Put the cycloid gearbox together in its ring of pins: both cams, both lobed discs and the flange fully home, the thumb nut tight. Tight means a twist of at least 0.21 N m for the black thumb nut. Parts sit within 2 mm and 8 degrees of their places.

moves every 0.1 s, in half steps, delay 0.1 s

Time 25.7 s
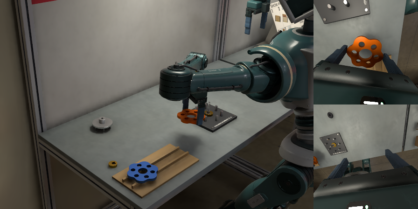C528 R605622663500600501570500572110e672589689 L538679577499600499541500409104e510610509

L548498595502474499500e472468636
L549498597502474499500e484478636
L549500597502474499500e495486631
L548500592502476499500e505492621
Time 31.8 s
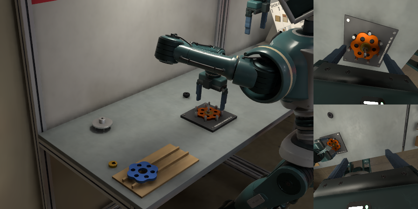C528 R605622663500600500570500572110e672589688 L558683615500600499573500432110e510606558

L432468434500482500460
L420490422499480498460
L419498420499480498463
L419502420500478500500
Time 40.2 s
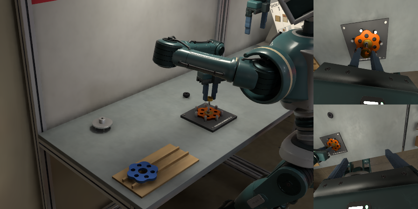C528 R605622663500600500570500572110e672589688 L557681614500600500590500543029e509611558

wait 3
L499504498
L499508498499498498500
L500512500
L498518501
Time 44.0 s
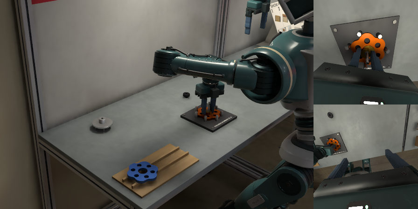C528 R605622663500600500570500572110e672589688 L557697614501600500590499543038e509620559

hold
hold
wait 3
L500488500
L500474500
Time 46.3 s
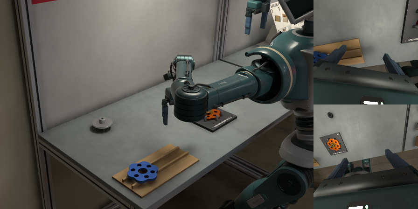C528 R605622663500600500570500572110e672589688 L521677557500600501593499537110e527621481

L441500405500502500500e577530438
L441500405500504500500e571530448
L441502405e562524460
L441502405498502501500e552518471
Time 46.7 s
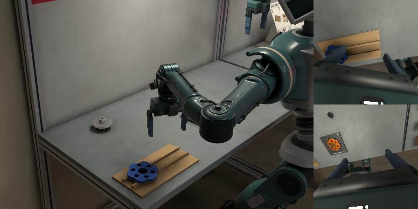C528 R605622663500600500570500572110e672589688 L508677537501600501594499535110e542627469

L441500405498502501500
L442502407498502501500
L447508415498502501500
L455518429
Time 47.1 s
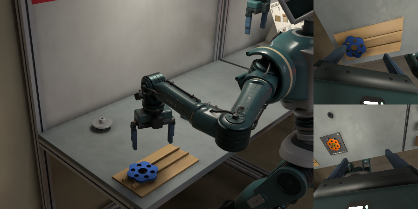C528 R605622663500600500570500572110e672589688 L496678518501600501594499533110e550628465

L469530453e508508498
L483538475e503508501
L493534492e502502499
L498522497
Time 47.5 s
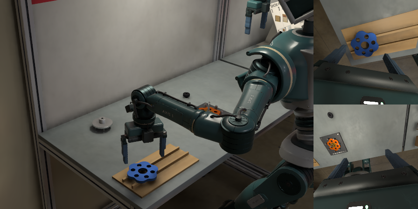C528 R605622663500600500570500572110e672589688 L492684512500600500594500533110e551629465

L500512500
hold
hold
hold
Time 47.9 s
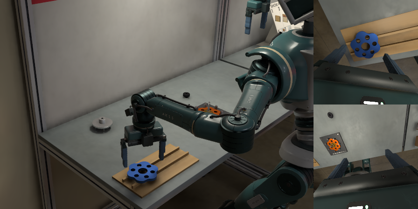C528 R605622663500600500570500572110e672589688 L492686511500600500594500533110e551629465

hold
L500510500500502500500
L499522498
L499532498
L499536498
L499536498
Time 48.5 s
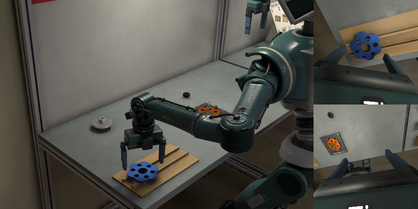C528 R605622663500600500570500572110e672589688 L492691511500600500595500532110e551629465

L499530498
L500520500
L500512500
L500506500
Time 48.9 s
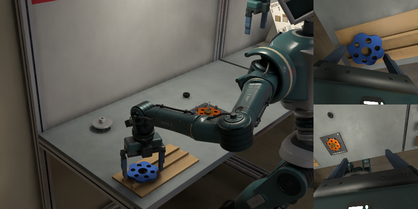C528 R605622663500600500570500572110e672589688 L491696511500600500595500532110e550628465

hold
hold
L500500500500502500460
L500500500500502500460
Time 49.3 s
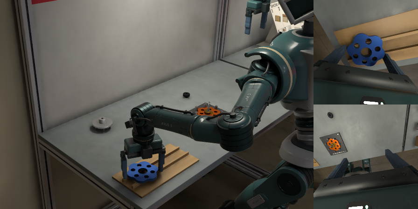C528 R605622663500600500570500572110e672589688 L491697511500600500595500532105e550628465

L500500500498500501460
L500500500500500500490
L500500500500500500490
L500500500500500500490
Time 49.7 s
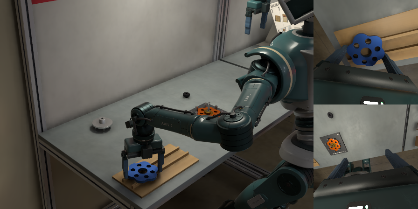C528 R605622663500600500570500572110e672589688 L491697511500600500595500532104e550628465

hold
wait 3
L500486500
L500472500e506508499
L500452500
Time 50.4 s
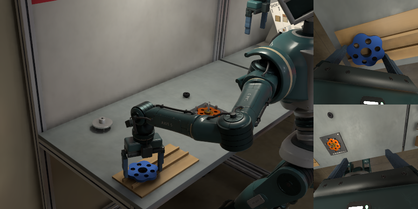C528 R605622663500600500570500572110e672589688 L491694511500600500595500532104e551629465

L503436505
L513428522500504500500
L527434545500508500500
L542458570500512500500e484502508
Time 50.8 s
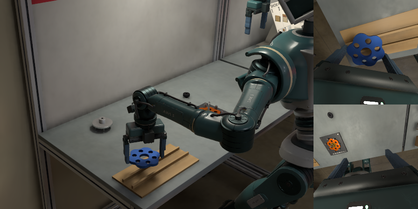C528 R605622663500600500570500572110e672589688 L494681516500600500596500529104e551628465

L553484587500514500500e476498510
L559498595500514500500e465492516
L559500595501514497500e455488522
L558498596501516497500e444488531
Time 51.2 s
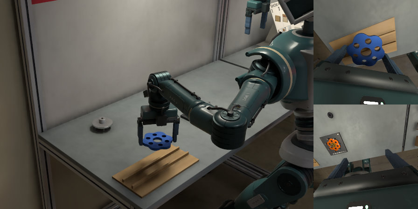C528 R605622663500600500570500572110e672589688 L506679534499600500598501519104e544627469

L558498596502518499500
L558498596503518501500
L559500595502518499500
L558500596502520499500
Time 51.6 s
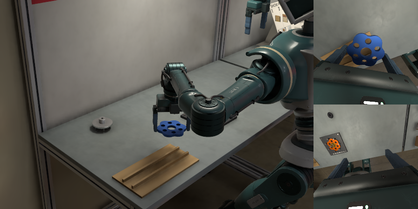C528 R605622663500600500570500572110e672589688 L519679554500600500600500506104e530622479

L559498598500520500500
L559498598500518500500
L559498598502518499500
L558500596502518499500e442470626
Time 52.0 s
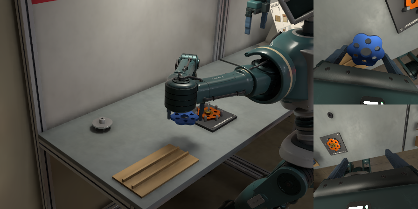C528 R605622663500600500570500572110e672589688 L532679574500600500600500492104e513617501

L558498596502518499500e454472633
L558498596502518499500e468474636
L558498596502518499500
L556498593502514499500
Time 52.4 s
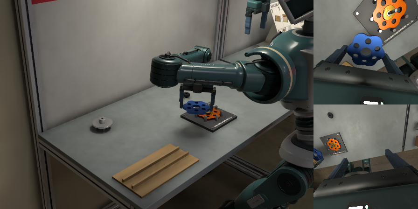C528 R605622663500600500570500572110e672589688 L544679593500600500598500479104e506611529

L553500587502512499500
L546506577502512499500
L540514567500510500500
L528528546501506502500
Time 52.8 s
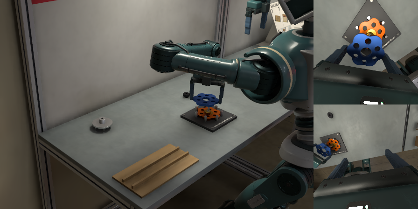C528 R605622663500600500570500572110e672589688 L555681611500600500596499471104e507612552

L515542526503506501500e509516539
L504544511502504499500
L500538504
L500528500500502500500
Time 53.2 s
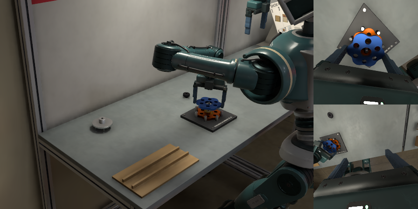C528 R605622663500600500570500572110e672589688 L557689613501600500595499469104e508615557

L499520498
hold
L500502500
hold
